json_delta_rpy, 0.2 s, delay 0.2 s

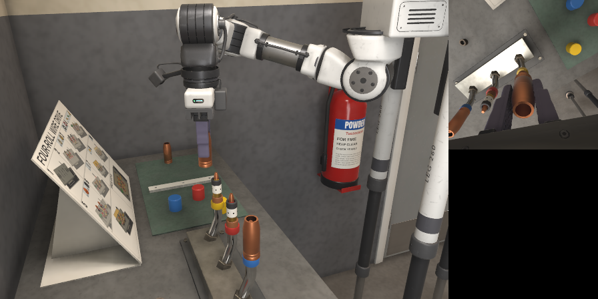R 610 231 236, 1 0 -100, 0 -100 0, 26. Base. Camera 534 868 494, 5 -92 -38, -100 -5 -3

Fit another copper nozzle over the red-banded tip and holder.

{"arm": {"position": {"x": -20.9, "y": 34.7, "z": -4.3}, "grip": 0.17}}
